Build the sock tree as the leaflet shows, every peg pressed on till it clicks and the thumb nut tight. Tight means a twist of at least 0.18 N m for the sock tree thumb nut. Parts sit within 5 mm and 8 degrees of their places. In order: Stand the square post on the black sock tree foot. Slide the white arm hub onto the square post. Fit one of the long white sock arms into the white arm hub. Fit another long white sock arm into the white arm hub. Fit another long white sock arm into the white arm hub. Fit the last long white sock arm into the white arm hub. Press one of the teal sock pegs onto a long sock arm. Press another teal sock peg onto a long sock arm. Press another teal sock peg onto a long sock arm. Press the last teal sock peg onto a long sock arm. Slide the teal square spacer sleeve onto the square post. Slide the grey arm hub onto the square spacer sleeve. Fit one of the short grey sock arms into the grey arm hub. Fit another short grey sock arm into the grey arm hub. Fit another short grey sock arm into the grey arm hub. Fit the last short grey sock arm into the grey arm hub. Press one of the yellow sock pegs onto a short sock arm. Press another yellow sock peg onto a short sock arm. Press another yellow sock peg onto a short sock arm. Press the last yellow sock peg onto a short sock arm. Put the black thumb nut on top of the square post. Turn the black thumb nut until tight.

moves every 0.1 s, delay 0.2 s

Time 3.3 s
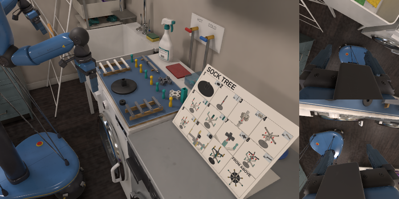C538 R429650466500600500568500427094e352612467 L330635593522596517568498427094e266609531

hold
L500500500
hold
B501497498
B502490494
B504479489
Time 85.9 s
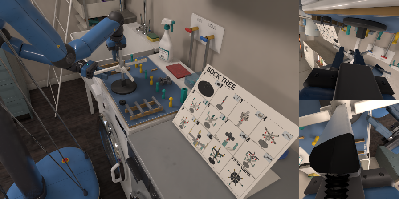C538 R453647528490597522410501456013e415602449 L446657501595518473528501596030e320608508

hold
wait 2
L498500500
hold
hold
R497498498
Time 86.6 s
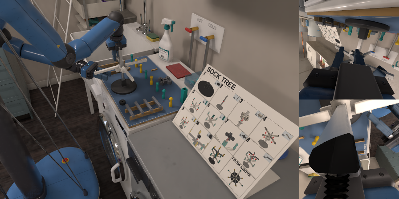C538 R453647528490597522410501456013e415602449 L446657500594518471529500596030e321609509

R498495498500501501500
R499493499
R499492499
R498494498
hold
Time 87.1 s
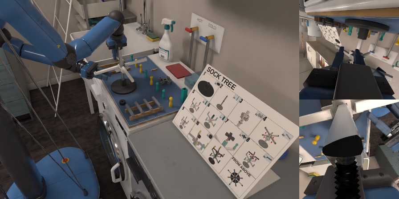C538 R453645528489597523410500456012e415602449 L446658500594518471529500596030e321609509

R497498498
hold
hold
hold
R495496497504500500500
R493494495508499501500
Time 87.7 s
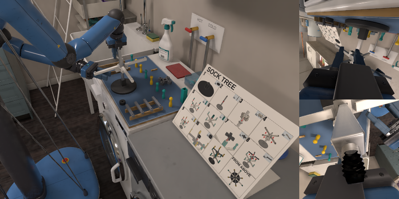C538 R453644528489597523410500456012e415602449 L446657500594518471529500596030e321609509

R493494493508500502500
R493496493506500502500
R495500495504501501500
R498504498
R498507499
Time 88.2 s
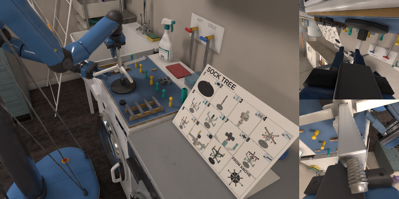C538 R451642526487593533412504454012e413604444 L446657500594518471529500596030e321609509

R497508499
R496510498499501501500
R496511498498501501500
R496511498498502500500
R496510498498502500500
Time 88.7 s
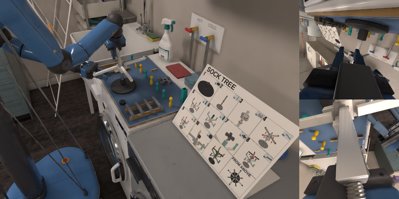C538 R452644526488593534412505453012e412605443 L446658500594518471529500596030e321609509

R496508497
hold
hold
hold
R496498498
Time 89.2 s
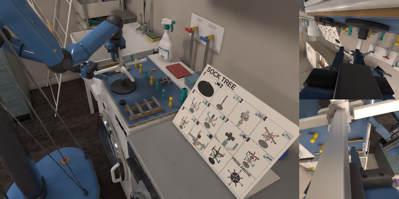C538 R452647527489594531412505453015e412604444 L446658500594518471529500596030e321609509

R497495498
R498493499500501500500
R498493499
R498494500
hold
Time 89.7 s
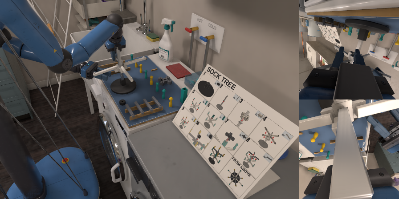C538 R452646526488594531412505453012e412604444 L446658500594518471529500596030e321609509

R497498499
hold
hold
R498497498503501502500
R499495498507501505500
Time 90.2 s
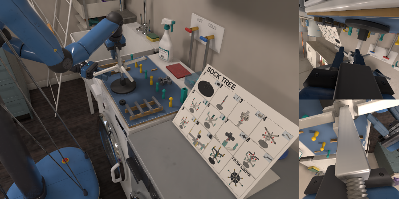C538 R452644527488594532412505453012e413604444 L446657500594518471529500596030e321609509

R499495497509502506500
R499496497509502506500
R498496497508502506500
R498498497508502505500
R499502497506501503500
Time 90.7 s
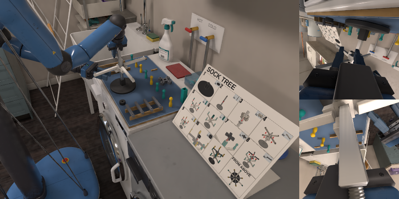C538 R452641527481588543411504454012e413605441 L446657500594518471529500596030e321609509

R500505497
R500509498
R500511498
R500512498503499503500
R500513498
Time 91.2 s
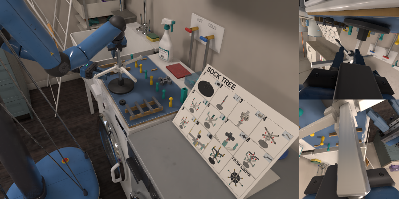C538 R451641527481587546410504456011e412606439 L445657500594518471529500596030e321609509

R499514497503500503500 L501499499
R499514497504500504500
R500513497
hold
hold
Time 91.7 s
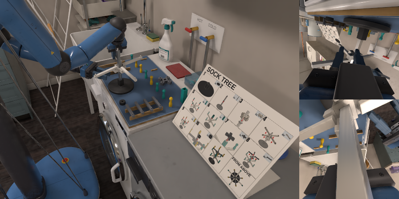C538 R451644527481588544410503456011e413605440 L445657501594517471529500596030e321609509

hold
R500503496504500503500
R500497496503500502500
R500493497502500502500
R500491498501500501500
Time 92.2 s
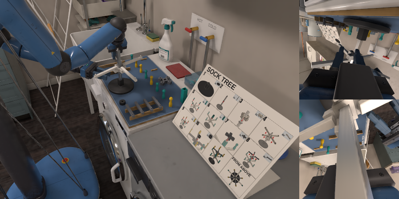C538 R451644527481588544410502456011e413605440 L445657500594518471529500596030e321609509

R500492498500500499500
R499496499
R499498499500499500500
hold
hold
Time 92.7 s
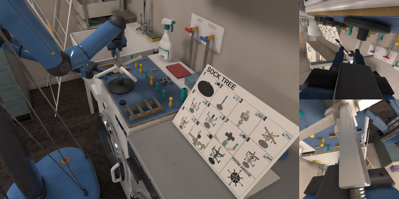C538 R451641526481588544410502457011e413606440 L445657500594518471529500596030e320609508

hold
R500499501
R499499503
R499498504
R499498505
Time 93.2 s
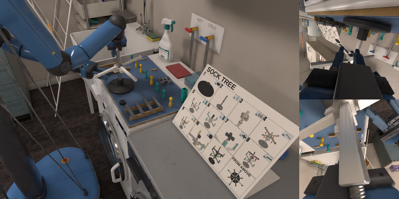C538 R451641527480588544410502457011e413605440 L446657500594518471529500596030e320609509

R499498507
R498497508
R497497509
R497498509
R498499508
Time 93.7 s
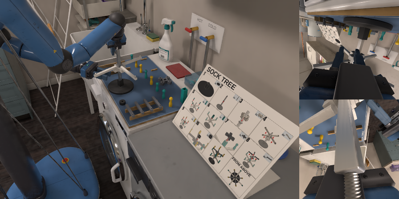C538 R450640531480588544410502456011e414604443 L446657500594518471529500596030e320609509

R499499505
R499499502
hold
R500500500
hold
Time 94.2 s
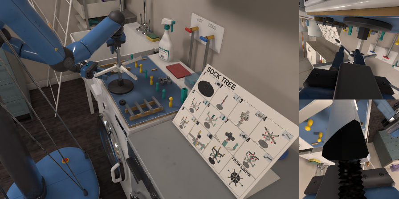C538 R449639534480588544410502456011e414604445 L446657500594518471529500596030e320609509

L498498502499499500500
L491487510495494501500
L483476519490488503500
L479469524485482504500
L480467525481479504500
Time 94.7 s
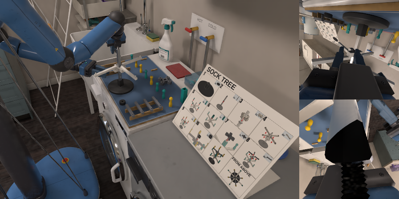C538 R450639534480588544410502456011e414604445 L443653503596518476523506597030e318608508

L485472521482481503500
L491479516485484503500
L494483513485484503500
L493481515482481502500
L491479516479478501500
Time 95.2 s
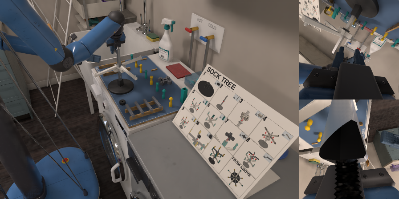C538 R449639534480588544410502456011e414604445 L434639514598522504488537592030e302601510

L491481514478477500500
L492486511477477500500
L493492509477477499500
L494496508477477499500
L494499508477477498500
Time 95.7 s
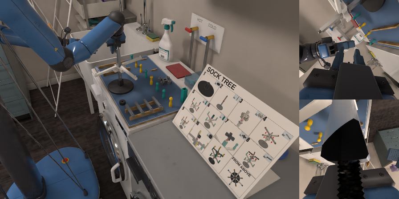C538 R449639534480588544410502456011e414604445 L429630521590531532456569558030e300600522

L493502507477477498500
L492505508477477497500
L491507509477478497500
L490509510477478497500
R500498500 L488511511477477497500
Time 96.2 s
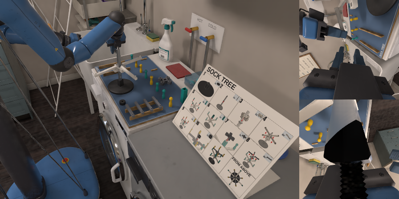C538 R449639534480588544410502456011e414604445 L425631526573546551446584500030e308603526

R498490501 L486513513477477496500
R495485505 L484514514477478496500
R485502515499500500500 L483516515477478497500
R476524525 L483517515477477497500
R473535529 L483516515477477497500
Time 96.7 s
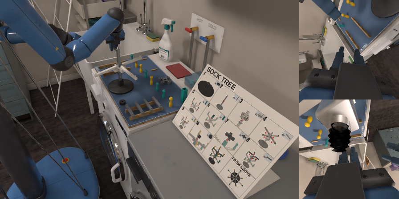C538 R448636536481588544410502456011e414603446 L418638532554566553465575443030e308604521

R475537529501500501500 L482516515477477497500
R479538526502501502500 L482515514478477498500
R484537521502501502500 L483514511478477499500
R488533514502500502500 L485513509477477499500
R492527509503500501500 L488512508477478500500
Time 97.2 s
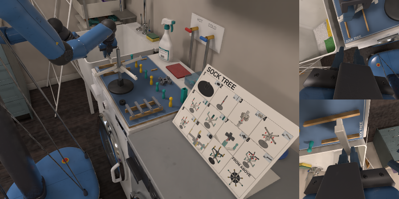C538 R434656551479587544410500457011e411601453 L408647541537584540503542409030e307604508

R496520503 L490509506479480501500
R499513500 L492506504482482501500
R500508499 L494505502487486502500
R500505500 L497503501491491502500
R500502500 L499501500495495501500
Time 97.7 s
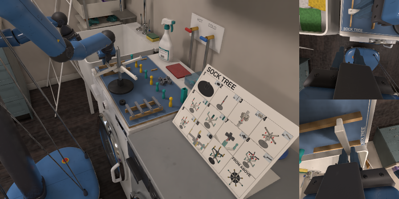C538 R431668554477586546410500456011e411599456 L402653544526595516539505408030e316606497

hold
hold
R500504499502501501500
R500508499504501502500
R500509500
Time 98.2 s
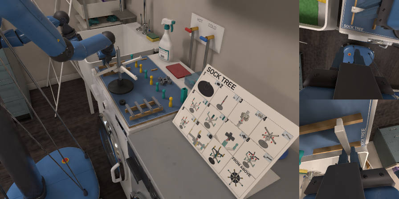C538 R431669554477586547410500457011e411599456 L402653544523597511545500411030e320607497

R501508500
R500507500501500500500
R500506500501500500515
R500503500500500500500
hold
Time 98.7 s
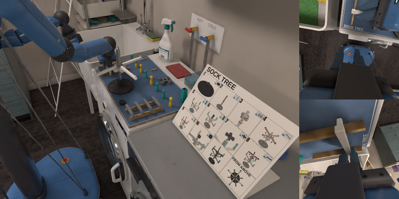C538 R431674554476583550410500457011e412599456 L402653544523597512545500411030e319607497

R499500499
hold
hold
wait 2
R501481500
R506463500500501500500 L501500500499499500500
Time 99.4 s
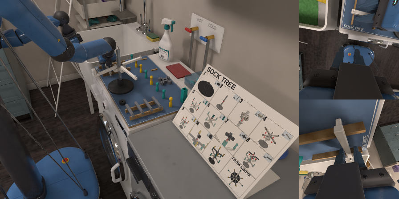C538 R431674554476583550410500457026e412599456 L402653544523597512545500411030e319607497

R522460496501504499500 L507500500494494502500
R540464491502507498500 L514501500489488505500
R553470487502509498500 L521504500485483506500
R558477486502509498500 L524507501482479506500
R560480486503510496500 L524507501481477506500
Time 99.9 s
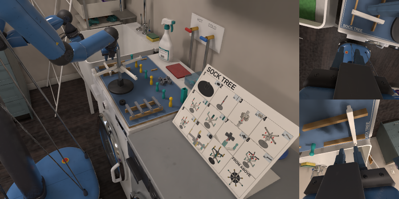C538 R441658552481583553407502463026e413601452 L405653544519598505553494416030e326609501

R560481487505512495500 L522505500482476506500
R561482487507515493500 L520503499483476506500
R562484486508516492500 L518502500483476506500
R563488486509516492500 L518501499483476506500
R564492486509515492500 L519501499483476506500
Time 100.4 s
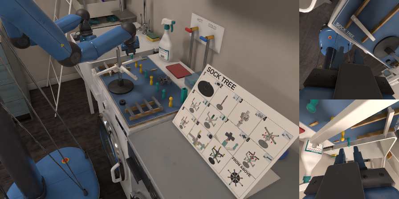C538 R474646544500579562402512485026e421600448 L417657544512597478585479452030e345612512

R558495487508513492500 L521502498483476506500
R549495490507511493500 L521503498483475506500
R536496492505508495500 L521506496482476506500
R524497493503505497500 L521508495482477506500
R511498496 L517507495484480505500
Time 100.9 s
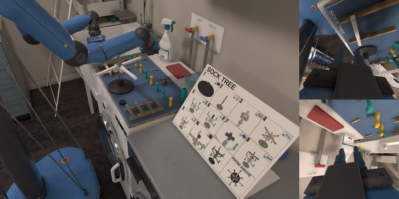C538 R506642537527567570404525513026e429598446 L428658543517587453598482503030e356610521

R503499499 L512506496486483504500
L508506497489487503500
L504504498492492502500
L501502499496496501500
hold
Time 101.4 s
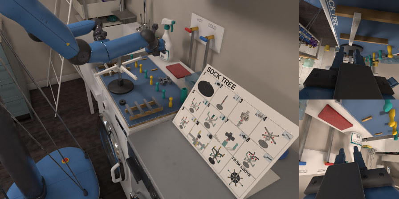C538 R513641536532564570405527518026e432597446 L437662541529573438592498540030e360609526

hold
hold
L500512500
L500524500
L501524500
